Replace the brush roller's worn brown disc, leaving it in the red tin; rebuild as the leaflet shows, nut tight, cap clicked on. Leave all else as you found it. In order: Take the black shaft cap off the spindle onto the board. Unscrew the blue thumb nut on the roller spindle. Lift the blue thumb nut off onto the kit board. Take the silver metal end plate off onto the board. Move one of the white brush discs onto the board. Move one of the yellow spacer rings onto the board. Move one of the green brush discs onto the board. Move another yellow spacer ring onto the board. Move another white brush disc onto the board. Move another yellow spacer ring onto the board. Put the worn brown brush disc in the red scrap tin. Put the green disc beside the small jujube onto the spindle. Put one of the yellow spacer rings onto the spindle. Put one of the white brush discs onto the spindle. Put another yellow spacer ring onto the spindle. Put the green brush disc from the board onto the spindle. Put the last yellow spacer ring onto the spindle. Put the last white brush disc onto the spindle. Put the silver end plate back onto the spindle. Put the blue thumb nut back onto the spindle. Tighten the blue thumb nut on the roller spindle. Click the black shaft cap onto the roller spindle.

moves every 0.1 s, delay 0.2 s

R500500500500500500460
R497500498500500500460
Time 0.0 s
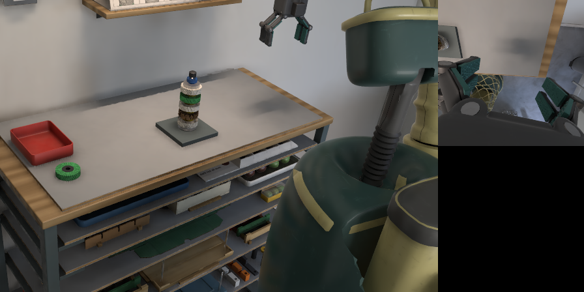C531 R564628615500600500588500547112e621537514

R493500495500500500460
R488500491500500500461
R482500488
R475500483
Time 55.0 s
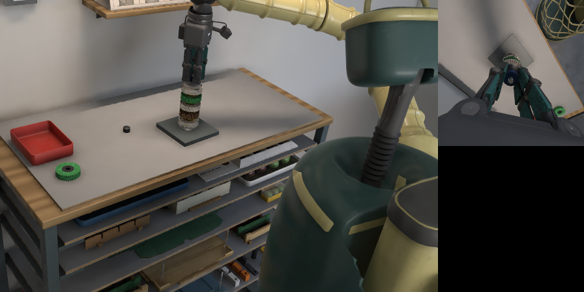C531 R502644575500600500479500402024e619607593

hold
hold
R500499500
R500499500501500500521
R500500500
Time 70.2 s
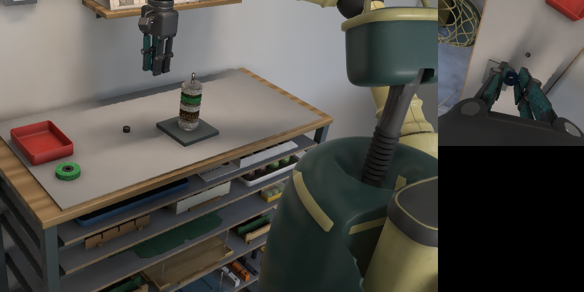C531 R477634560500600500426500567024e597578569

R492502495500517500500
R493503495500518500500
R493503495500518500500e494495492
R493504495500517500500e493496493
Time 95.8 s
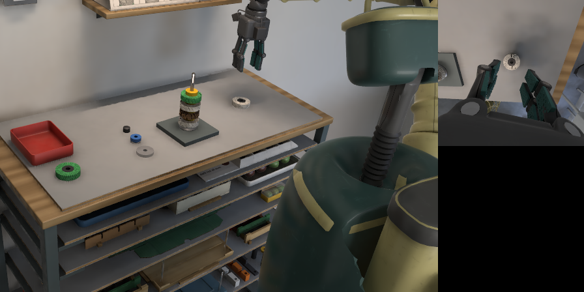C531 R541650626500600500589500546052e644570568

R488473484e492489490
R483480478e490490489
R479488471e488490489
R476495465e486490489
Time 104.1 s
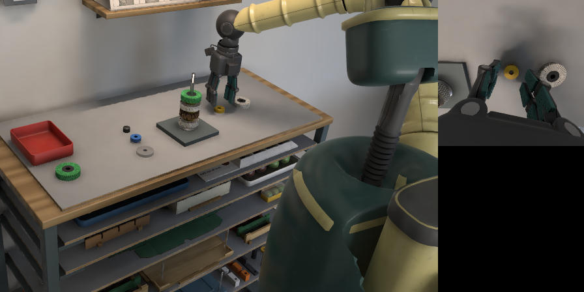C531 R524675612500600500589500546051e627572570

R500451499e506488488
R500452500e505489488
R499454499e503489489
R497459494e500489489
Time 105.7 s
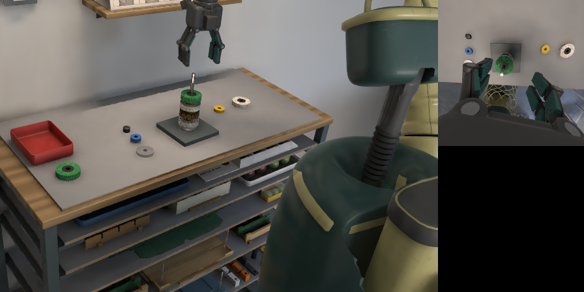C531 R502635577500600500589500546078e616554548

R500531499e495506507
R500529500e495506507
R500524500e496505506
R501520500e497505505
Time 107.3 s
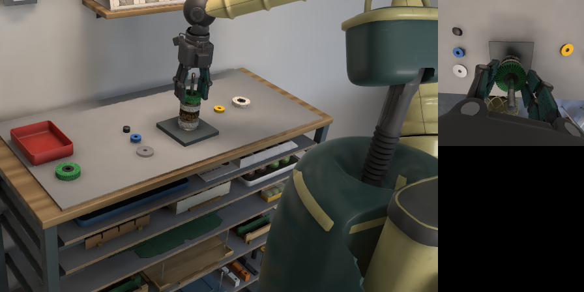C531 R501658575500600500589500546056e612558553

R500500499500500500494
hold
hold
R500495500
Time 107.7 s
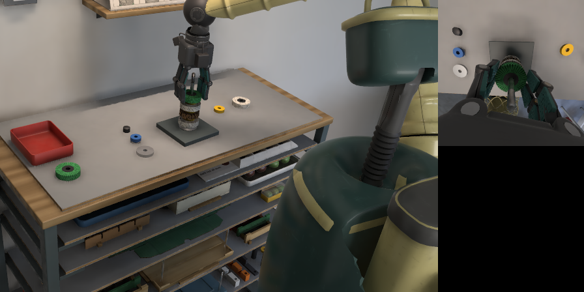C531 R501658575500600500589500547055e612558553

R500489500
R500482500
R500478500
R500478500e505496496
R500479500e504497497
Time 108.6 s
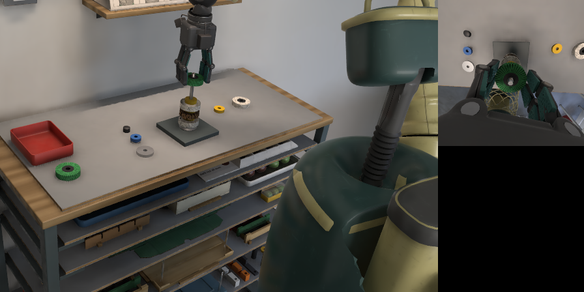C531 R501643575500600500588500547055e615555549

R504480502e506497497
R509482507e510497499
R520488516e518499504
R530494525e526502508
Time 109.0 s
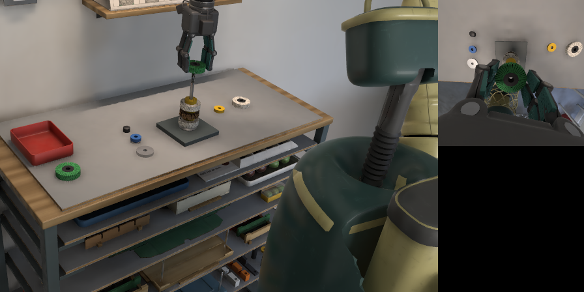C531 R502634575500600500589500546055e617554547

R535499529e531504510
R537500530e532505510
R538500528e532505509
R538499529e532505509
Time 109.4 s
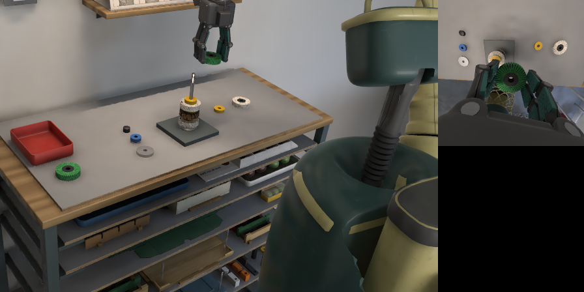C531 R514631584499600500589501547055e628554550

R538499530e531506508
R537500530e530507507
R536502528e528508507
R534505526e525508507
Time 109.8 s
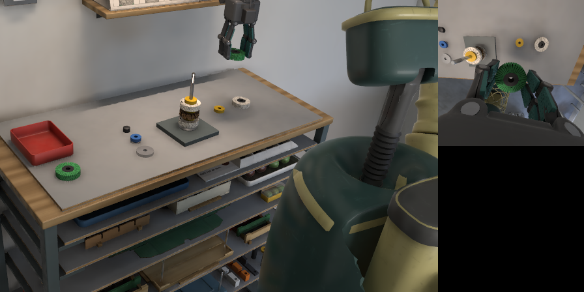C531 R533631598499600500589501547055e646558554

R528512522e520509508
R520520518e514509508
R512531512e508510510
R507539506e503510511
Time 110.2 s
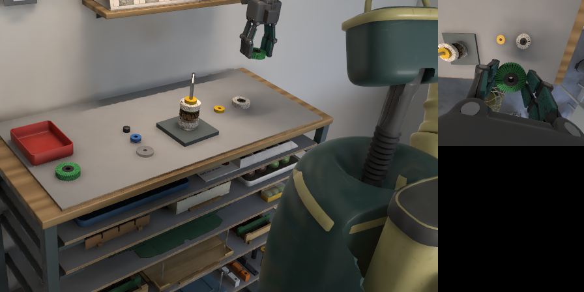C531 R546634607499600500589501547055e654561557

R503545503e499510511
R500547501e496511513
R499547500e495511513
R500547499e494511513
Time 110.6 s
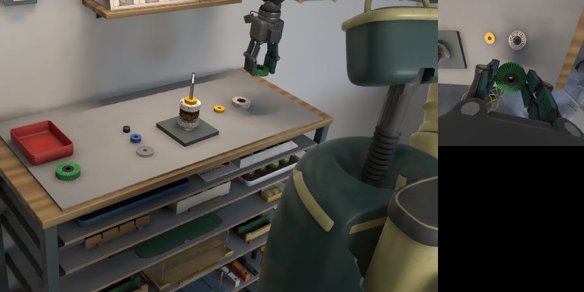C531 R550650611500600500589500546055e656565561

R500543499e494511512
R499537498e493509510
R500528499e495507508
R500520499e496506506
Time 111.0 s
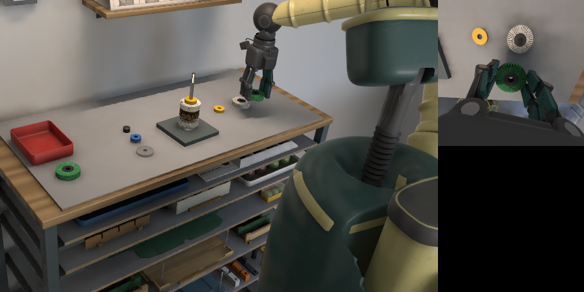C531 R550672611500600500589500547055e652571568

R500513500e497504504
R500510500e498503503
R500508500e498503502
R501507499e499502502
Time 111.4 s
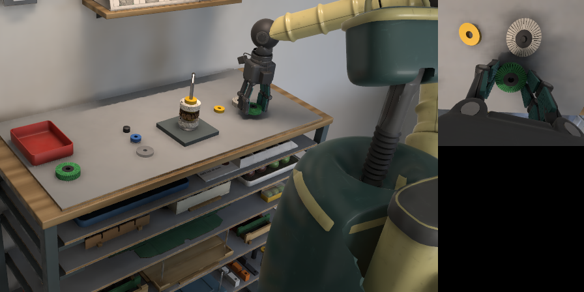C531 R550680611500600500589500546055e651572570

R500504499e499501501
Re499500501
hold
hold
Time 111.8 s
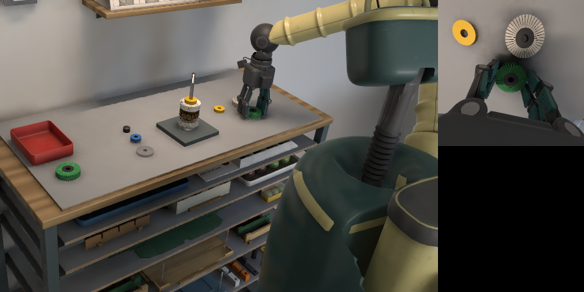C531 R550683611500600500589500547055e651573571

R500500500500500500518
hold
hold
hold
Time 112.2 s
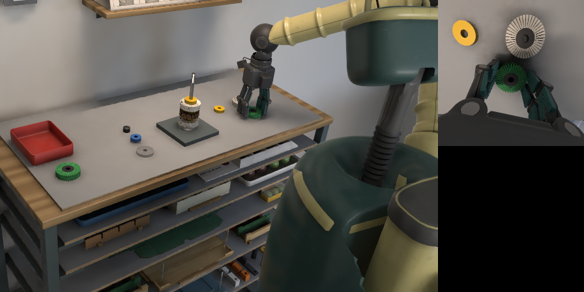C531 R550683611500600500589500547062e650573571

hold
hold
R500494500
R500487499
R500479499
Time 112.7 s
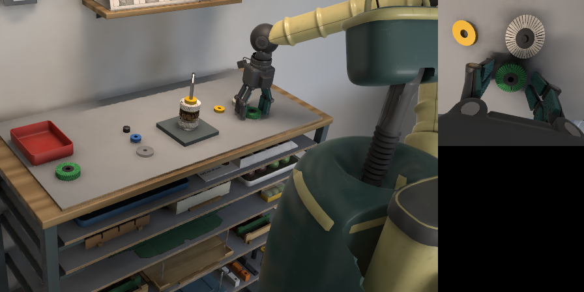C531 R550683611500600500589500547074e651573570

R500472499500500500478e506493492
R499465500e508492491
R499460500e507491489
R500455499e507489487
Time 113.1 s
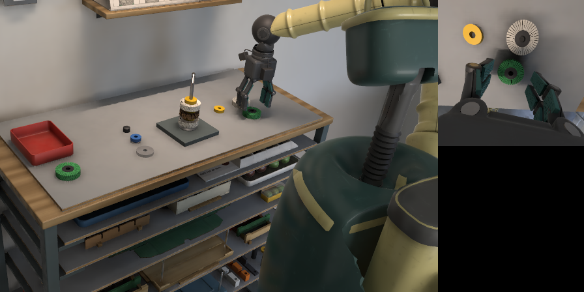C531 R550673611500600500589500547069e653570567

R501452498e507489487
R500451499e506489487
R499454499e502490488
R494459497e497490489
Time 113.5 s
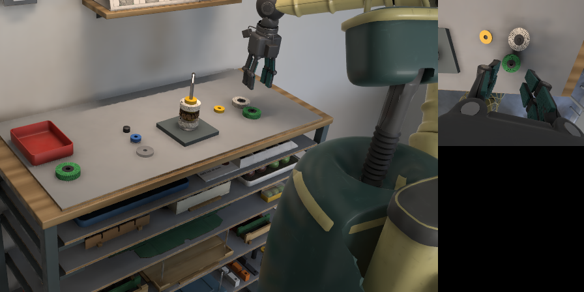C531 R550656610500600500589500547052e656566562

R488465493e491490491
R480475486e484490492
R474484480e479490492
R468492475e474491493
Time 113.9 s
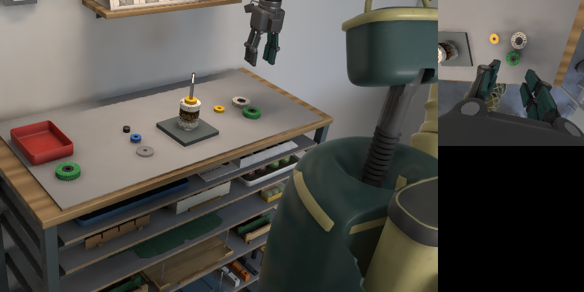C531 R548638609500600500589500546052e655562558

R463497471e471491493
R461499469e468492492
R461500470e468493492
R461500470e468495492
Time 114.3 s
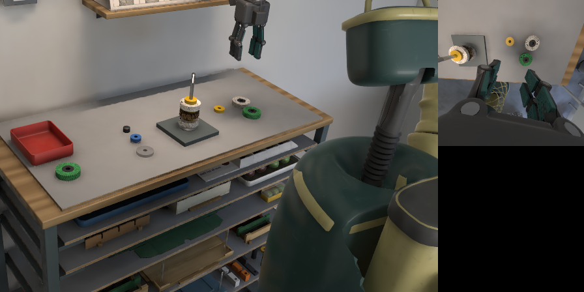C531 R534633599500600500589500547052e644558555

R462500470e468495492
R462500469e468496491
R464500470e469497490
R469504475e473499492
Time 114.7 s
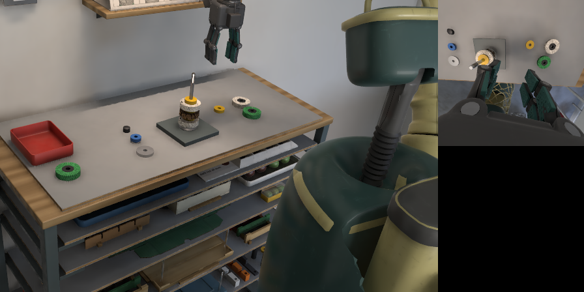C531 R517633587500600500589500546052e630555551

R476509481e478500495
R486517488e486502500
R495525494e492504504
R499531498e495506507
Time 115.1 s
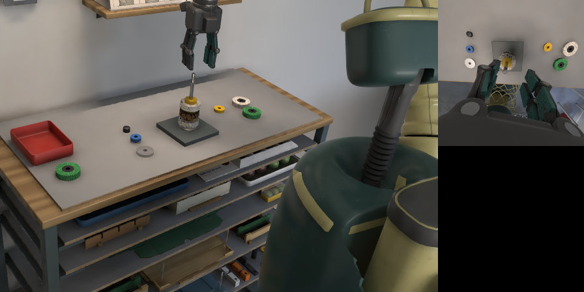C531 R503635576500600500589500546052e617554548

R500532499500500500500e495506508
R500529500e495506507
R500525500e495505505
R500521500e495505505
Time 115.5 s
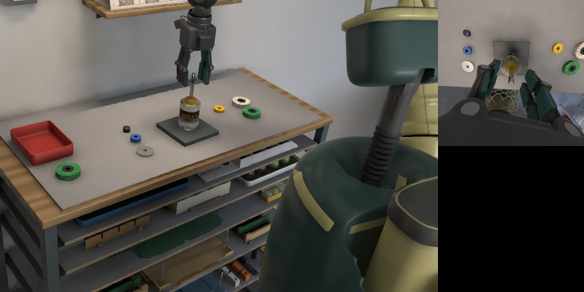C531 R501647575500600500589500546052e614556550

R499518500e496504505
R499515500
R500511500
R501506500
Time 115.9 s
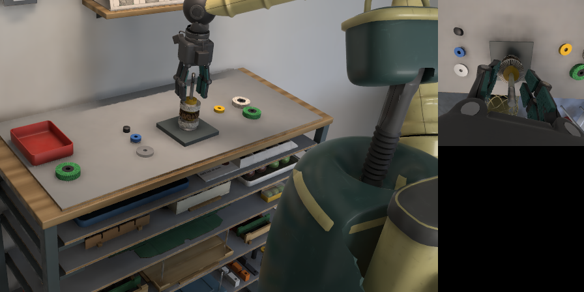C531 R501657575500600500589500547052e612558553

hold
hold
hold
R500500499500500500474
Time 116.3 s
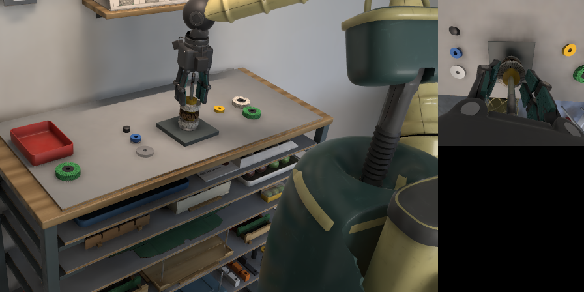C531 R501660575500600500589500546052e611559553

hold
R500500500
hold
hold
hold
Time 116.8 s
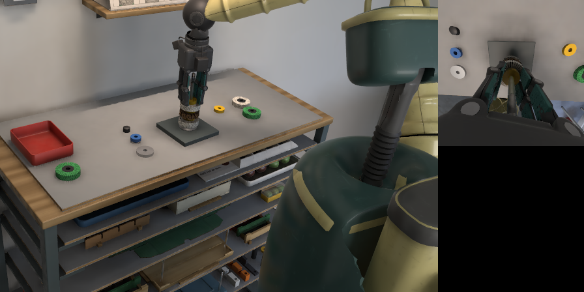C531 R501660575500600500589500546030e611559553

R500500500500500500494
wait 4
R500494499
R500488499
R500482499
R500478499
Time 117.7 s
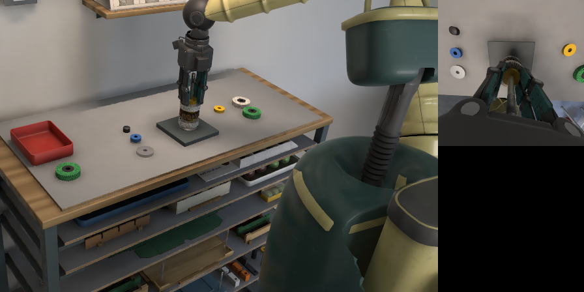C531 R501660575500600500589500546030e611559553

R500476500e506496496
R500477500e506497497
R500478500e505497497
R499478500
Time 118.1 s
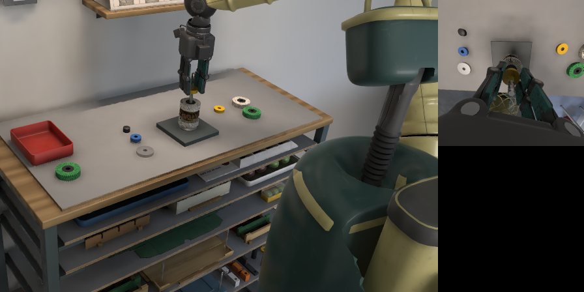C531 R501651575500600500589500546030e613556551

R499478500
R499478501
R501478502
R504479503
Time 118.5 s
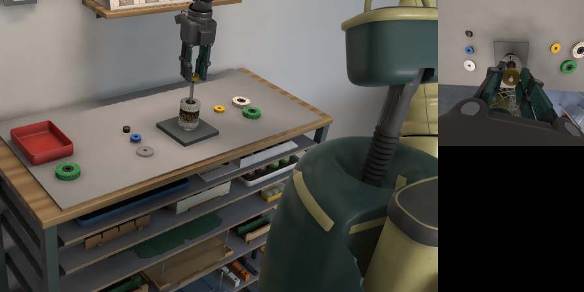C531 R501640575500600500589500546030e615554548

R513483509e515498502
R524489516e523500506
R533495523e530502508
R537498527e533504510
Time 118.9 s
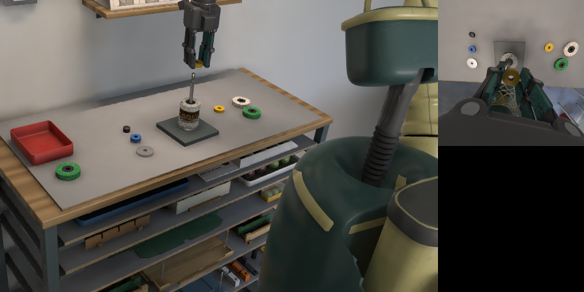C531 R504632577500600500589500546030e619553547

R538501528e533505510
R537504528e531505509
R531510524e526506509
R525517517e520506509
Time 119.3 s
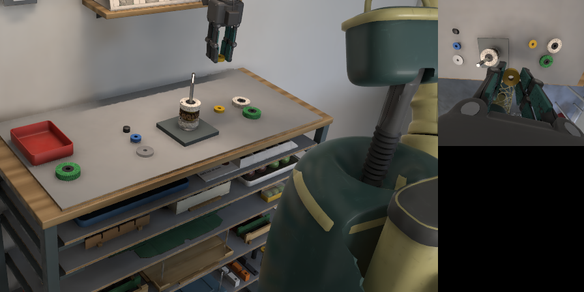C531 R522632589500600500589500547030e636555552

R516528511e511507509
R508536507e503509510
R503544504e498510511
R502548502e495510512
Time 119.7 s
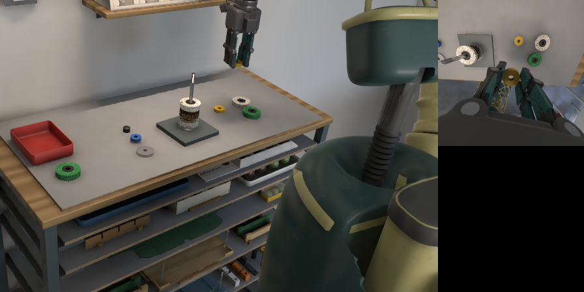C531 R531639595500600500589500546030e642558555

R501548501e493510513
R501548500e492511513
R500546499e491511512
R499540499e490510511
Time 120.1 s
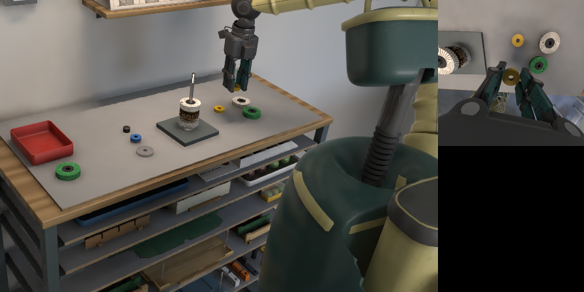C531 R532659596500600500589500546030e640562560

R499530499e492507508
R500521499e494505506
R500514499e496504504
R500510500
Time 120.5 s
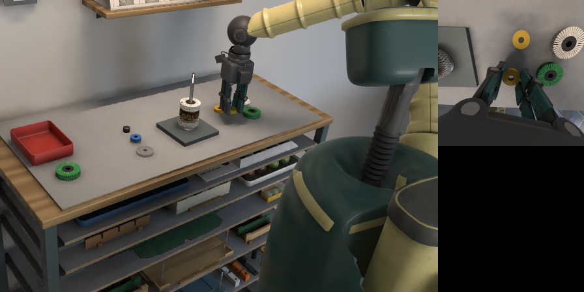C531 R532678596500600500589500546030e635567566

R500509500
R500507500
R500504500
hold
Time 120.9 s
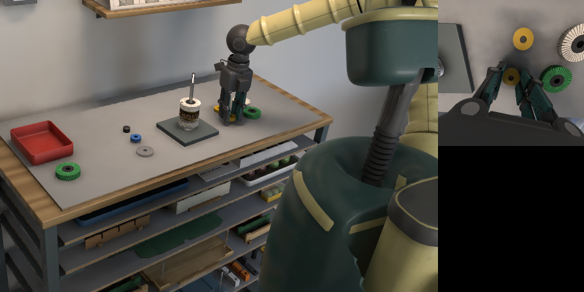C531 R532682596500600500589500547030e634568567

hold
hold
R500499500500500500520
hold
hold
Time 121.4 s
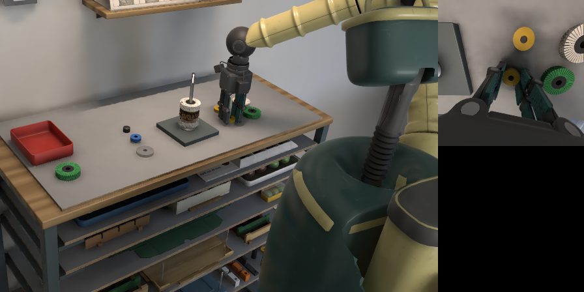C531 R532683596500600500589500546030e634568567

R500500499
hold
hold
hold
hold
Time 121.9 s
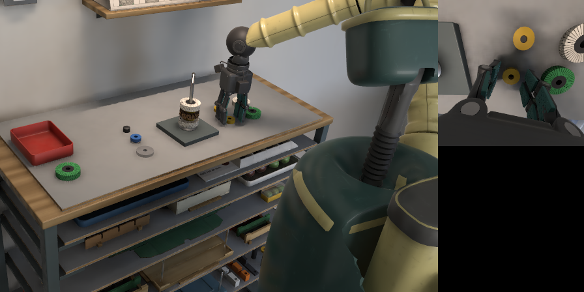C531 R532683596500600500589500546050e634568567

R500495500
R500488500
R499478500
R499471500500500500528e508493493
R499464499e510492492
R499460498e510491490
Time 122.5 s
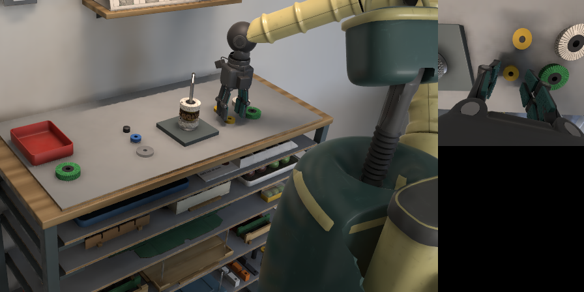C531 R532678596500600500589500546050e635566565

R499456499e509490488
R499453500e509490487
R500451500e508489487
R499451499e506489488
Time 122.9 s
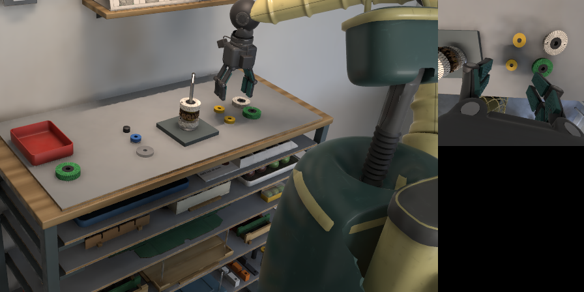C531 R532661596500600500589500546078e640562561

R494457495e500490489
R487465491e493492489
R480476485e484493490
R473484480e478493490
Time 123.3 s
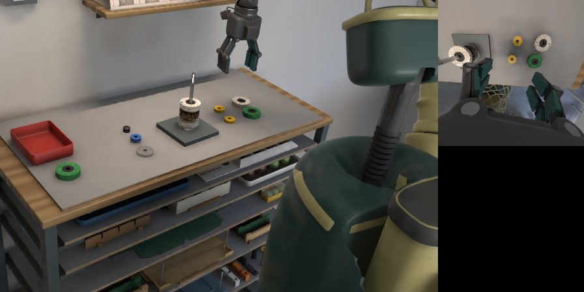C531 R531640595500600500589500546078e642558555

R466492475e471493491
R461497472e466495491
R460502471e465497491
R463504473e467498491
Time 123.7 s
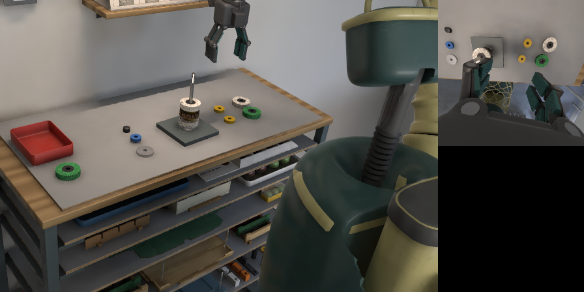C531 R518632586500600500589500546078e629554550

R472509479e474500495
R481515486e482502499
R490524493e489504503
R497530497e494505506
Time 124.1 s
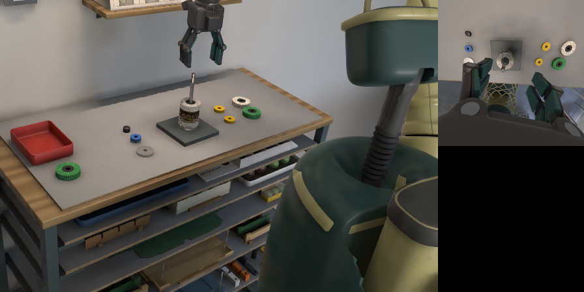C531 R504634577501600500589499546078e618554548

R499533499e495506507
R499532500e494507507
R499529499e494507507
R500526499e495505506
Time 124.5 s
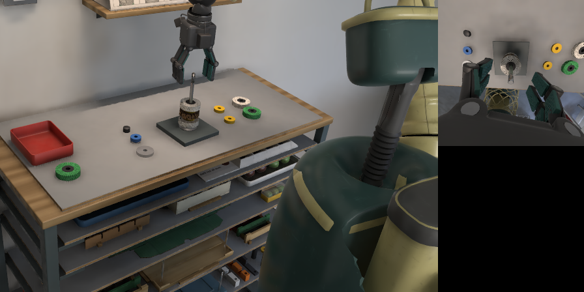C531 R501646575500600500589500546078e614556550

R501521499e496504504
R501518499e497504503
R500515500e497504503
R500512500e497503503
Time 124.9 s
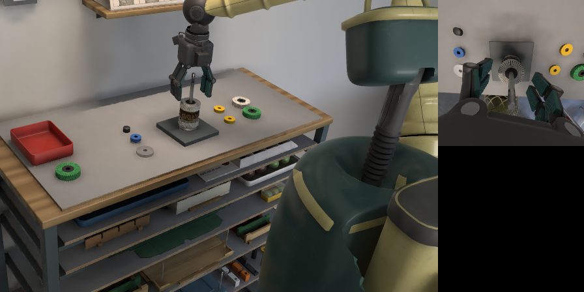C531 R501659575500600500589500547078e611559553

R500507500e498501502
Re500500501
hold
hold
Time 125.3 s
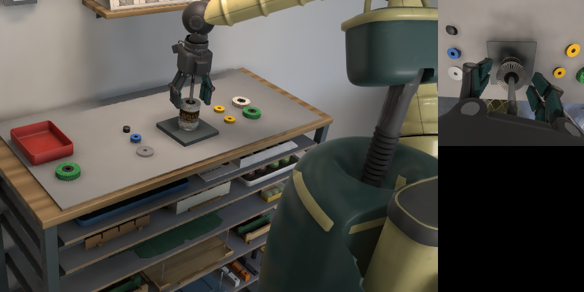C531 R501663575500600500589500546078e610560554

R500500500500500500473
hold
hold
hold
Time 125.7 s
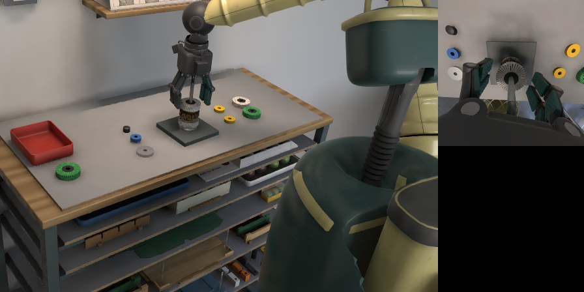C531 R501663575500600500589500546065e610560554

hold
hold
R500500500500500500494
hold
hold
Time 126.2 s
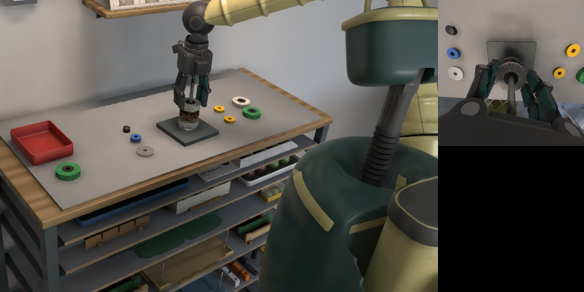C531 R501663575500600500589500546056e610560554

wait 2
R500494499
R500488499
R500482499
R499479499
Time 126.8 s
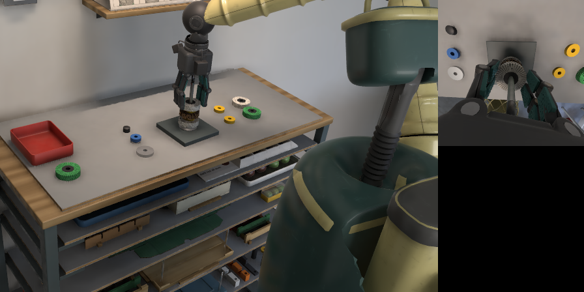C531 R501662575500600500589500546055e611559553

R499477499e505496496
R499476499e506496497
R499477499e506496496
R499477499e504496495
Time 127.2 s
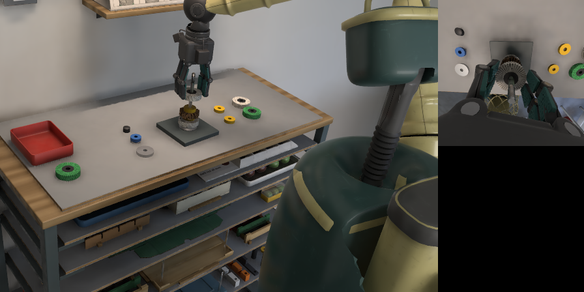C531 R501654575500600500589500546055e613557551

R499477499e504496495
R499476499e503495495
R499476498e503495495
R499477499e503496495
